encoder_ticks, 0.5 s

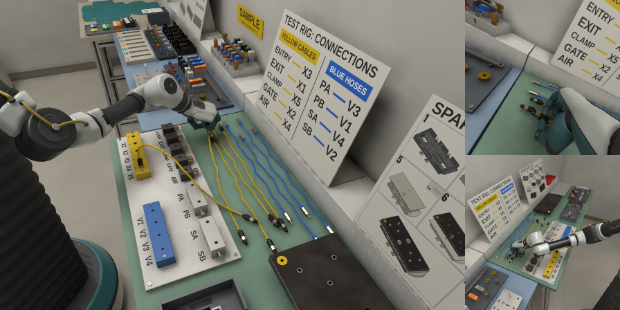R joints 1 38 82 7 -53 65, 450 -556 877, 19 4 -98, 57 -82 7, 1, tips 18 35 106, 18 58 108, 7 44 64, -9 41 57, -21 40 52. Torso joints 446. Base. Camera -312 -964 1480, 71 29 -64, 38 -92 0
2064,2482,2978,2128,1443,2790,1,18,35,106,18,58,108,7,44,64,-9,41,57,-21,40,52,446,0,0,2048

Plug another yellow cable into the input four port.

2080,2466,2983,2106,1435,2776,0,19,45,101,20,47,102,7,45,63,-10,43,56,-21,41,52,446,0,0,2048
